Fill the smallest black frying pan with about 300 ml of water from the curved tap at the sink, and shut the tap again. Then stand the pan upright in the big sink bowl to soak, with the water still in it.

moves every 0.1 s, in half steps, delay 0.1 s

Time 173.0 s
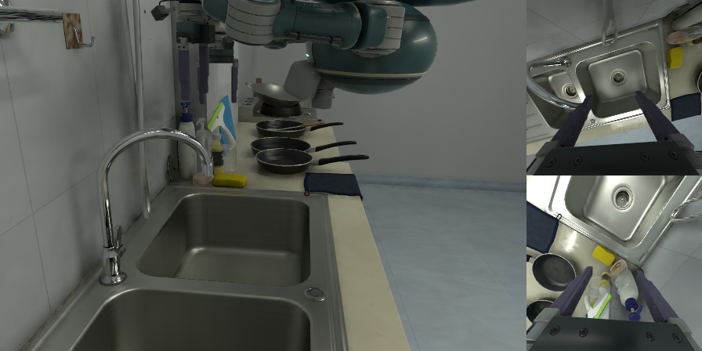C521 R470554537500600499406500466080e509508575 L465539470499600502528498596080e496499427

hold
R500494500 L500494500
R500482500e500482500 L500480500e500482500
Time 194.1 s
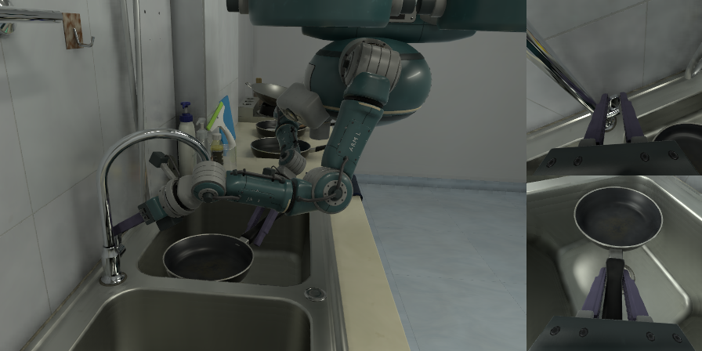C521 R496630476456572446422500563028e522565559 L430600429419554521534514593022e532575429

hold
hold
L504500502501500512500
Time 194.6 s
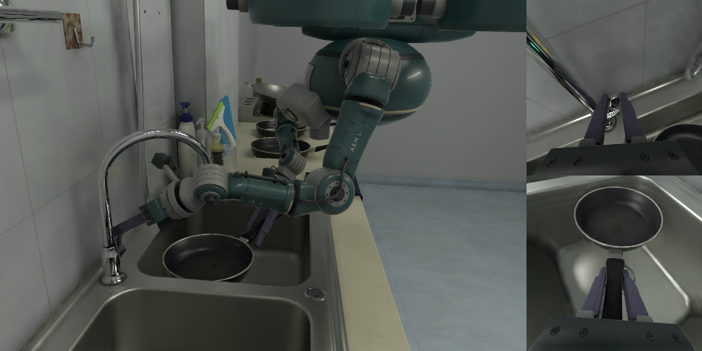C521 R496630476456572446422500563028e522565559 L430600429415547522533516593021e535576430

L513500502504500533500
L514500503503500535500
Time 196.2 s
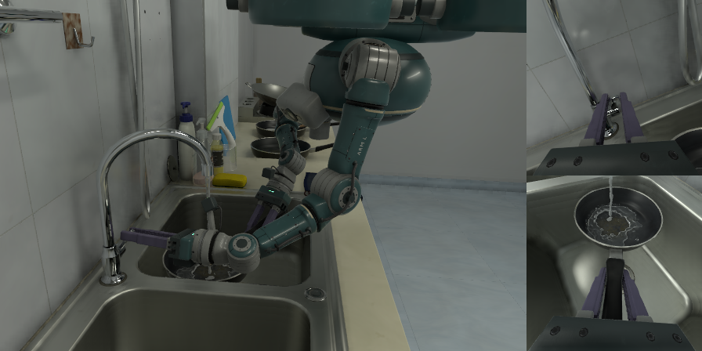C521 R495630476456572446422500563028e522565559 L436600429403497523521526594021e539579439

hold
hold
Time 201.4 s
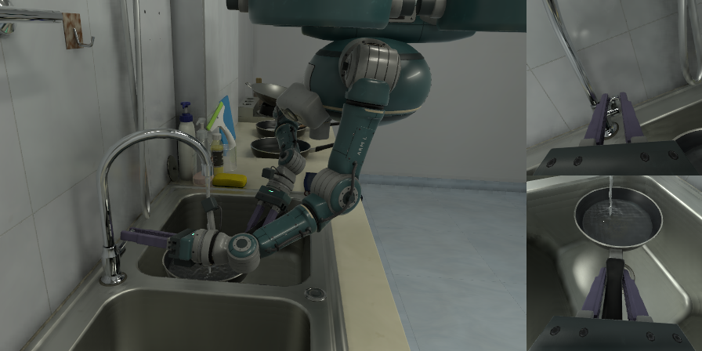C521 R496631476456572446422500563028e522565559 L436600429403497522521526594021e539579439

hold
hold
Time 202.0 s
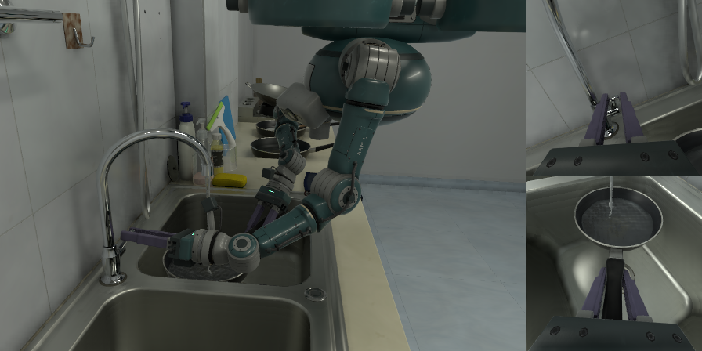C521 R496631476456572446422500563028e522565559 L436600429403497522521526594021e539579439

L496502500498502477500
L491502500496502467500
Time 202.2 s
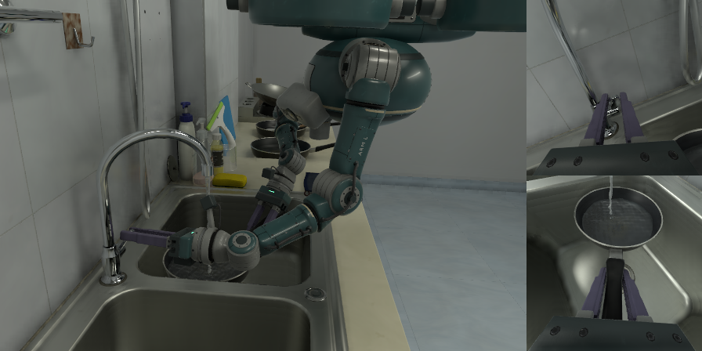C521 R496631476457572446422500563028e522565559 L435600429403502522522526594021e540579439

L488500501497502465500
L487500503497500465500
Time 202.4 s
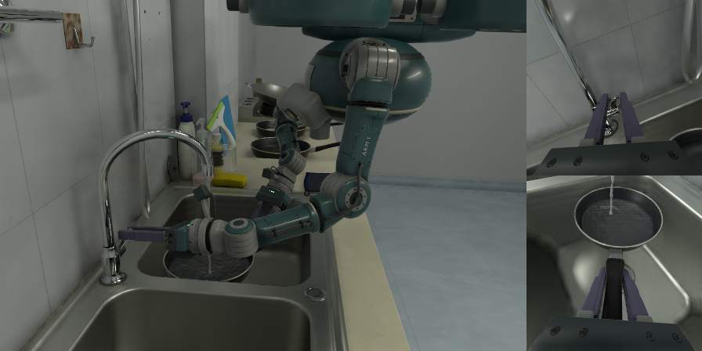C521 R496631476457572446422500563028e522565559 L434600429404516523526523594021e544579431

L487500505496502467500
L485500504497502465500
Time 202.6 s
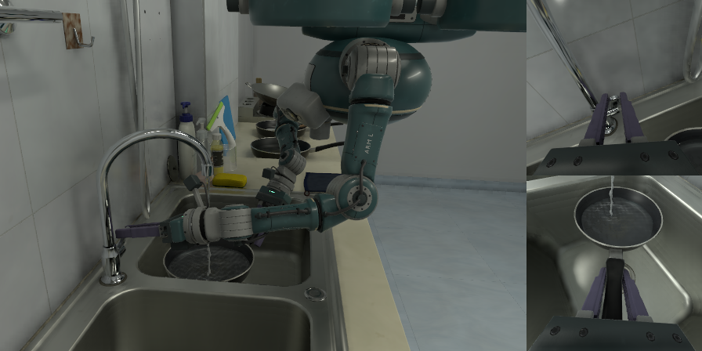C521 R496631476457572446422500563028e522565559 L433600429406525522528521594021e544577428

L485500504497500465500
L483502503495500464500
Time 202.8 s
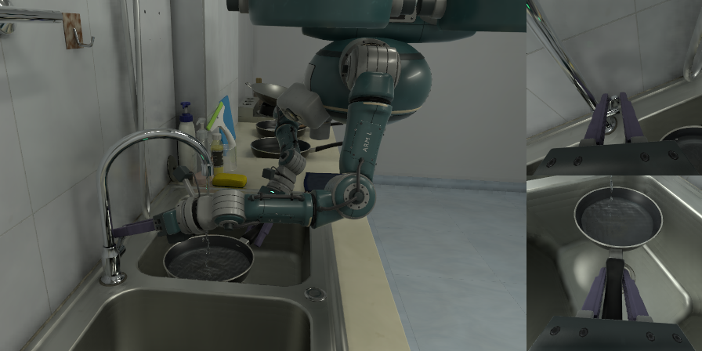C521 R496631476457573447422500563028e522565559 L432599429410537523531519593021e542576424

L483502503496500467500
L486504502498500477500
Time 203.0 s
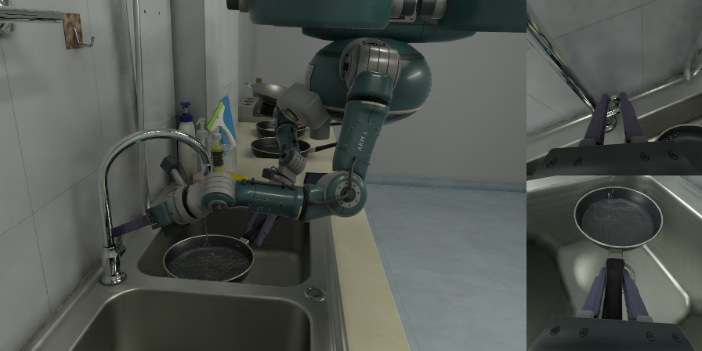C521 R496631476457573447422500563028e522565559 L430599429417551522533515593021e535574424

L488502501499500488500
L493502501
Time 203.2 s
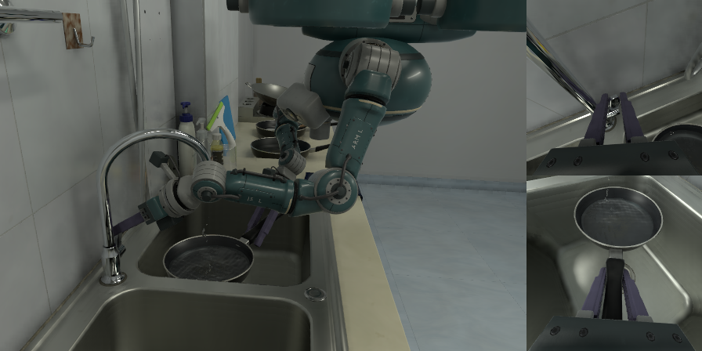C521 R496631476457572447422500563028e522565559 L430600429419554522534514593021e534573424

hold
hold
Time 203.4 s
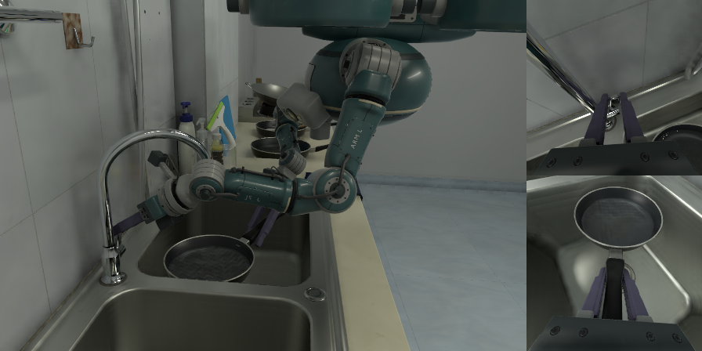C521 R496631476457573447422500563028e522565559 L430600429419555521534514593021e533573424

L497498501
hold
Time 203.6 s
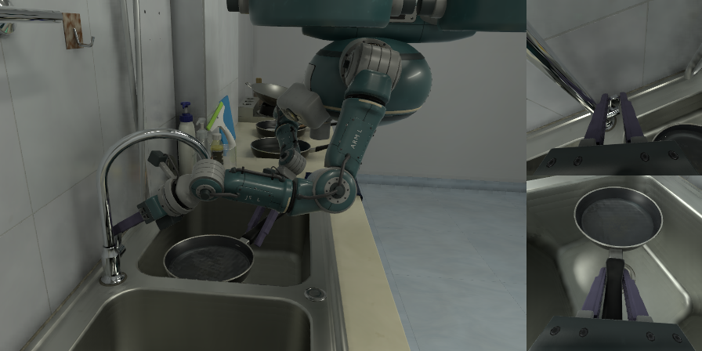C521 R496631476457573447422500563028e522565559 L430600429419555521534514593021e533573424

hold
R498494499
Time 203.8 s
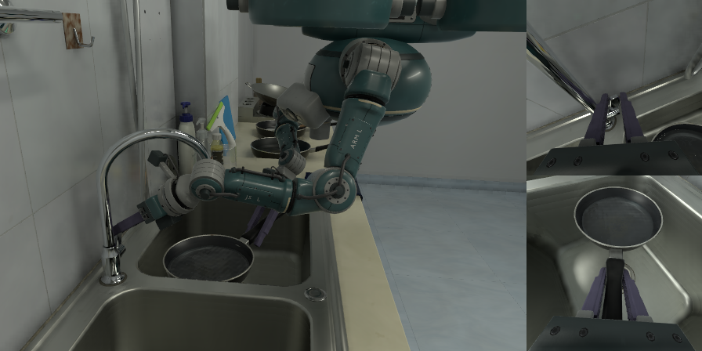C521 R496631476457573447422500563028e522565559 L430600429419555521534514593021e533573424

L497498501500500500514
L497498501500500500508
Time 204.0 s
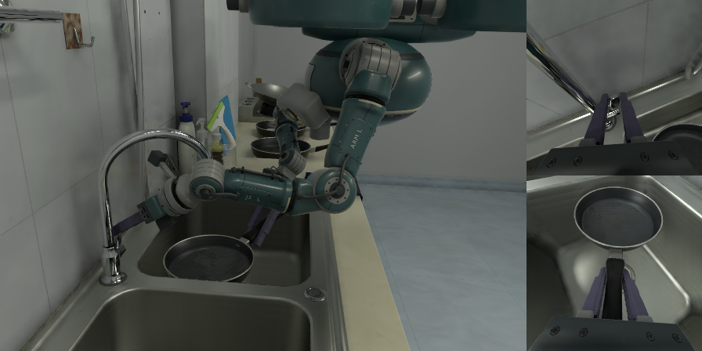C521 R496631476457573447422500563028e522565559 L430600429419555521534514593021e533573424

hold
hold
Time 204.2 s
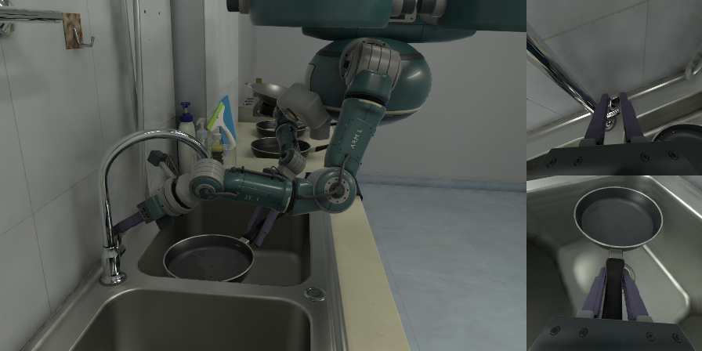C521 R496631476457573447422500563028e522565559 L430600429420555521534514593021e533573424

hold
hold
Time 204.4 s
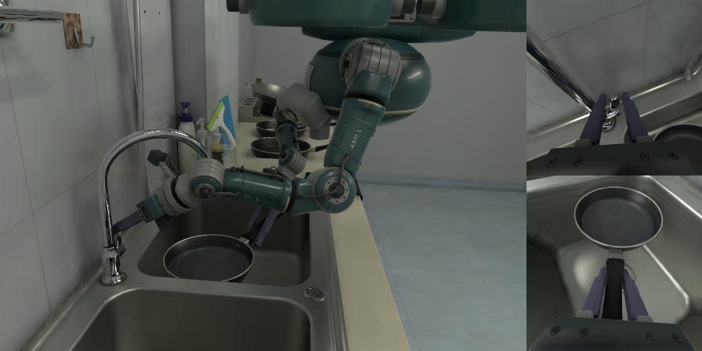C521 R496631476457573447422500563028e522565559 L429599430419555521534514593029e533573424

R498496499 L502502496
R498504499 L512502495
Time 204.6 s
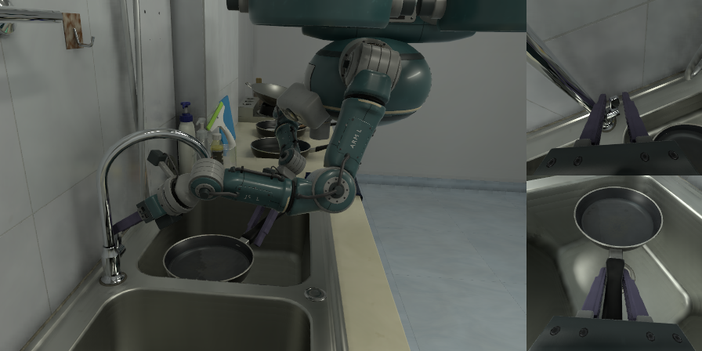C521 R496631476457572447422500563028e522565559 L430599430419555521534514593029e533573424

R497514501496500503500 L528502489
R499526502499500502500 L546500483500500500504
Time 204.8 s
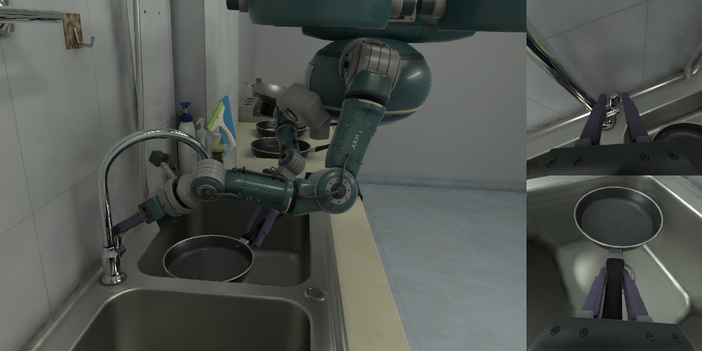C521 R496632476457572446422500563028e522565559 L431600429419555521534514593029e533573424

R496536503499502502500 L561494472500500500507
R497546505500502500500 L571482459502498496500
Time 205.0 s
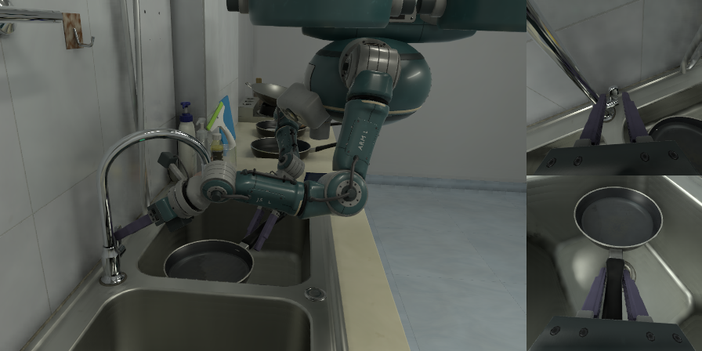C521 R496637477458574448422500563028e523566557 L438599426419555521534514593029e541574421

R496554507500502500500 L575470448504496496514
R496562509501502498500 L574462441504496496500
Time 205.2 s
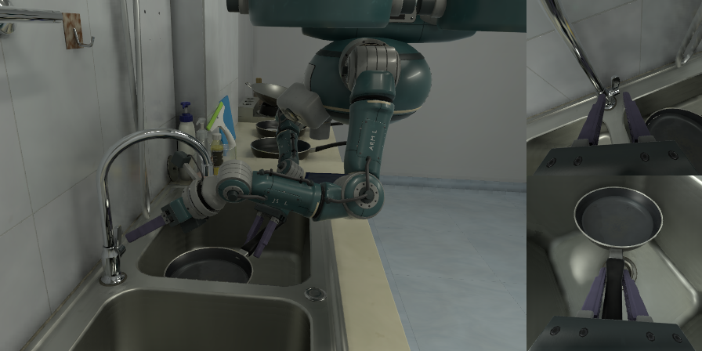C521 R495642477459576450423500563028e524568555 L446596421420556521533512594042e547573418

R496564507500502500500 L570462439504496496506
R499558506500502500500 L560464445504496496500
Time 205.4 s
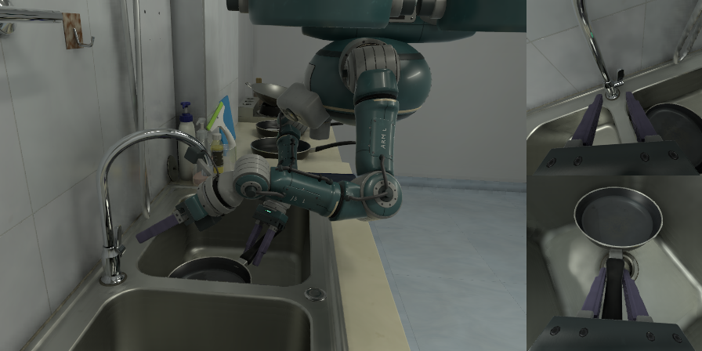C521 R495648478460578451423501564028e525568553 L451593417420557521532511594047e551573416

R498548504499502502500 L550470453504496496500
R496538503 L537478465
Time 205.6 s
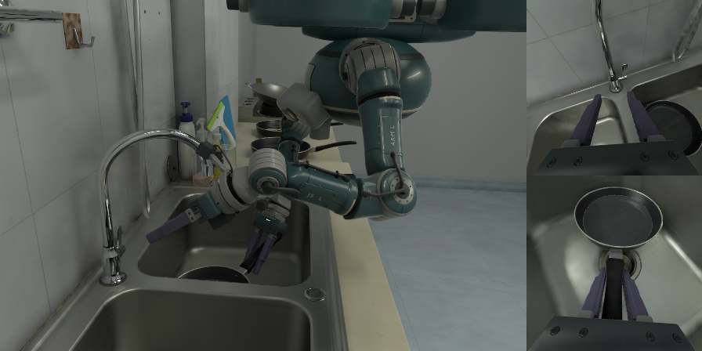C521 R495655479461579453423501564028e528571548 L459589410421558520530508595048e558570412

R497528501 L525486477
R498522499496500504500 L512492488
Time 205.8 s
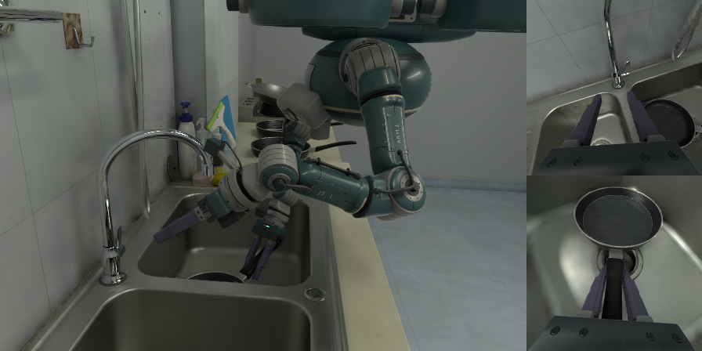C521 R495659479460578452423500564028e530573545 L461588408421558520530508595048e560569411

R500522500 L504496496501500498505
R500522500
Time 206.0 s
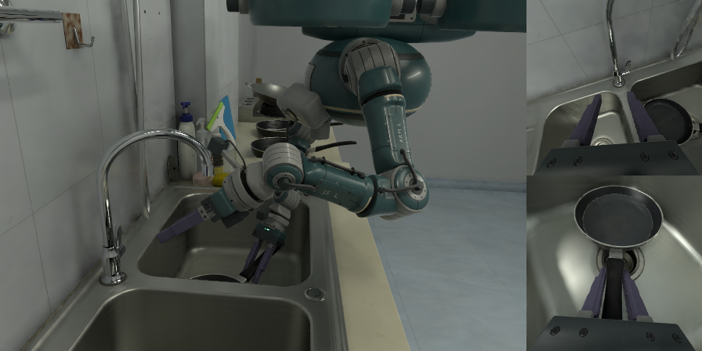C521 R495660479459577451424500564028e532573545 L462587407421558520530508595048e560569411

R499518502
R499510502
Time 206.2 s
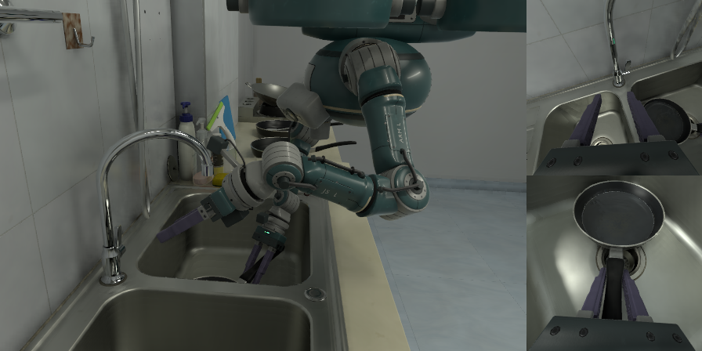C521 R495663479460577451423501564028e533574542 L462587407422559520530507595052e560568411

R497506501
R498502499
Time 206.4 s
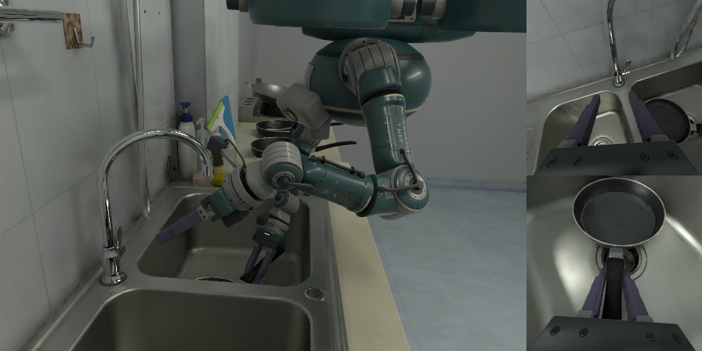C521 R495664479460578451423501564028e534575541 L462587407422559520530507595053e560568411

hold
L498500499
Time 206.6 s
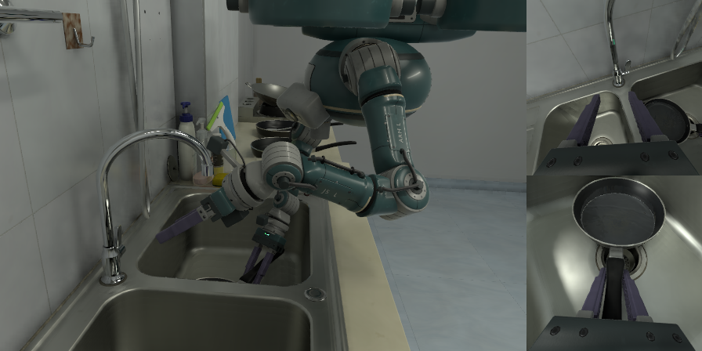C521 R495664479460578451423501564028e534575541 L462587407422559520530507595053e560568411

L498500499500500500503
hold
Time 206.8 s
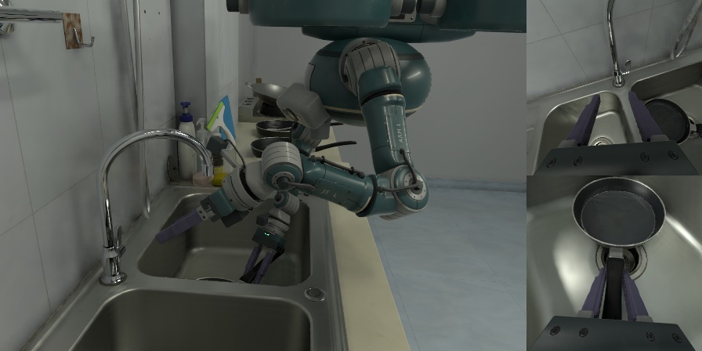C521 R495664479460578451423501564028e534575541 L462587407422559521530507595053e560568411

hold
hold
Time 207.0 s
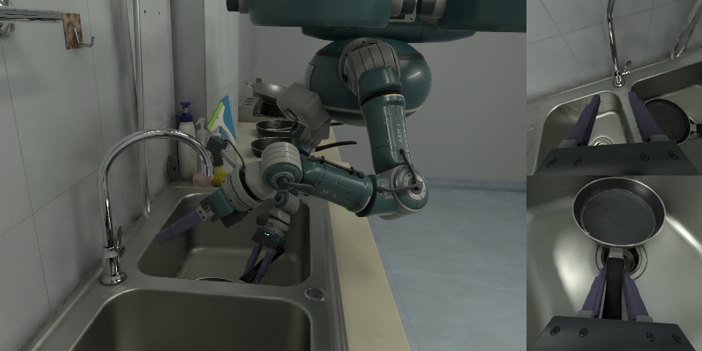C521 R495664479460578451423501564028e534575541 L462587407422559521530507595056e560568411

L500500500500500500494
hold
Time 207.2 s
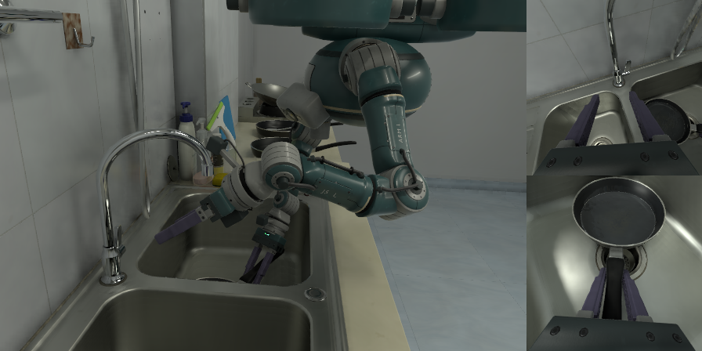C521 R495664479460578451423501564028e534575541 L462587407422559520530507595056e560568411

hold
hold
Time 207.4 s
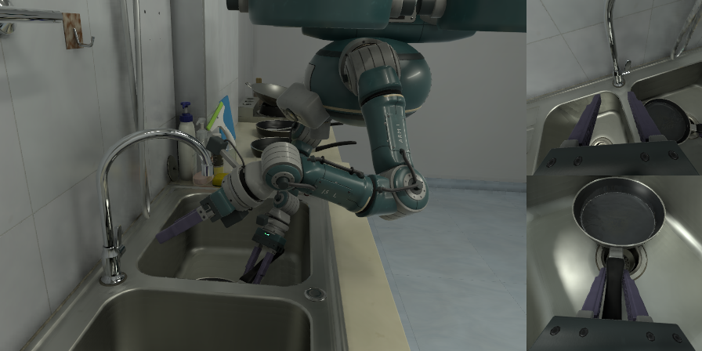C521 R495664479460578451423501564028e534575541 L462587407422559521530507595050e560568411

hold
hold
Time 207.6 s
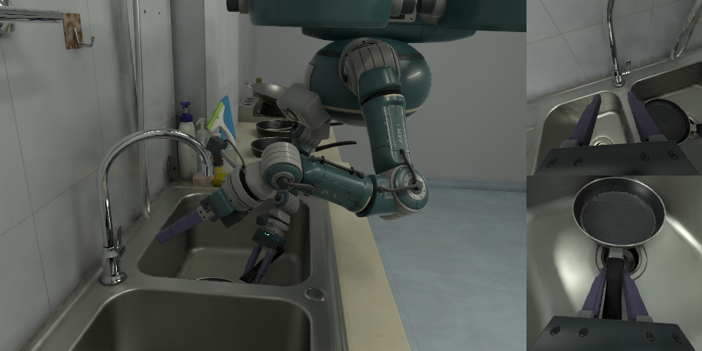C521 R495664479460578451423501564028e534575541 L462587407422559521530507595050e560568411

hold
hold
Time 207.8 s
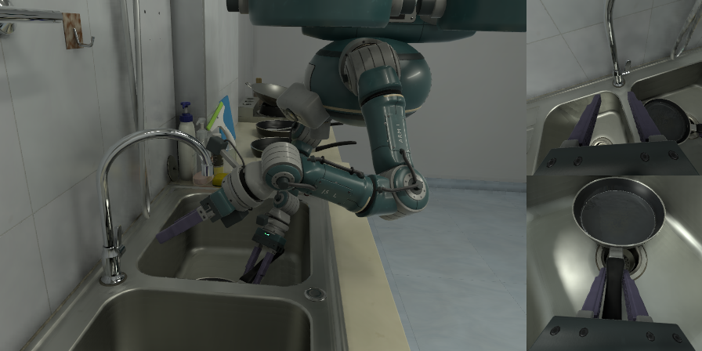C521 R495664479460578451423501564028e534575541 L462587407422559521530507595050e560568411

hold
hold
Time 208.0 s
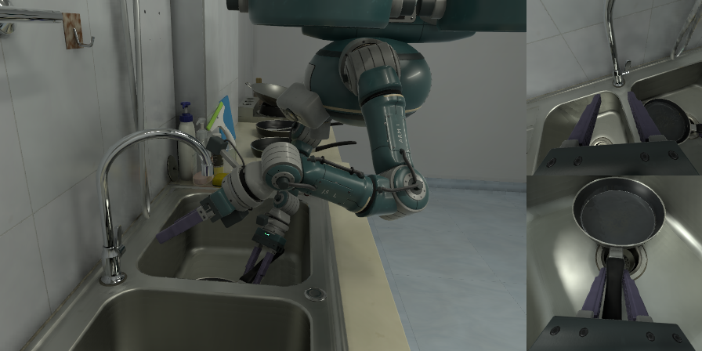C521 R495664479460578451423501564028e534575541 L462587407422559521530507595050e560568411

hold
hold
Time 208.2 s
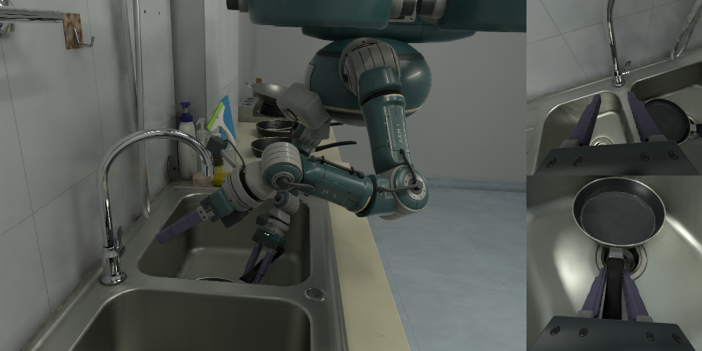C521 R495664479460578451423501564028e534575541 L462587407422559521530507595050e560568411

hold
hold
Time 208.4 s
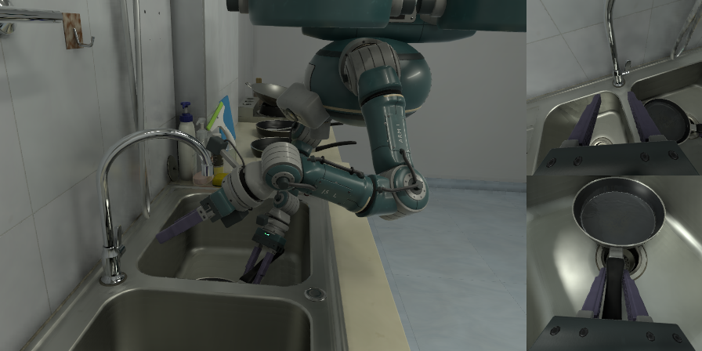C521 R495664479460578451423501564028e534575541 L462587407422559521530507595050e560568411

R498500499505500498524
hold
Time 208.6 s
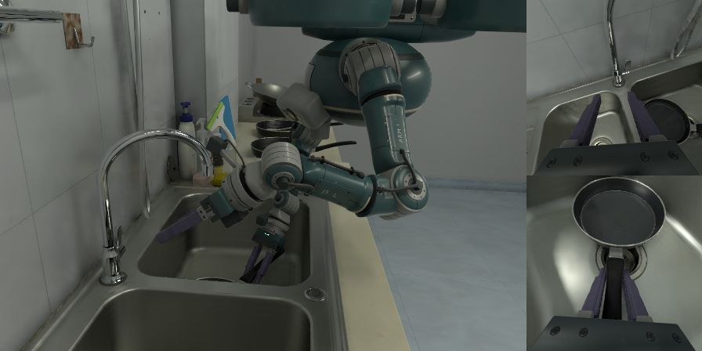C521 R495664479460578451423501564028e534575541 L462587407422559521530507595050e560568411

hold
hold
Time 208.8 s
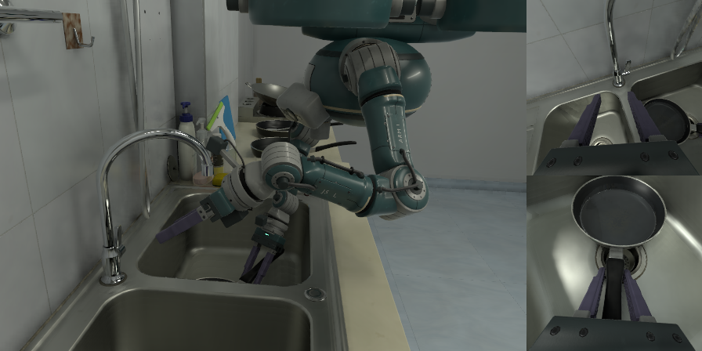C521 R495664479461579453423500564037e533574540 L462587407422559520530507595050e560568411

hold
hold
